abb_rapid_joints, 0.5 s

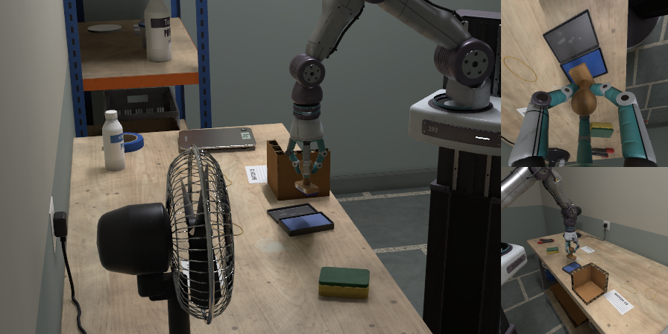R joints 40 45 107 29 -132, 340 -239 1034, 0 0 -100, -3 100 0, 19, tips 0 -16 122, 14 8 122, -14 8 121. Torso joints 805. Camera 1832 664 1697, -76 -54 -35, -57 82 -2
MoveAbsJ [40.5,44.6,106.6,28.7,-132.1], vmax, fine, tool0;
g_MoveTo 19.0;
Set_thumb [0.0,-16.2,122.1];
Set_index [13.8,7.9,121.5];
Set_middle [-14.3,8.3,121.1];
Set_torso [805.0];

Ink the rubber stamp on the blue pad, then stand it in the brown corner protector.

MoveAbsJ [44.3,38.4,107.5,34.1,-132.9], vmax, fine, tool0;
g_MoveTo 4.4;
Set_thumb [0.0,-11.6,120.4];
Set_index [7.9,5.0,119.1];
Set_middle [-8.5,4.7,117.8];
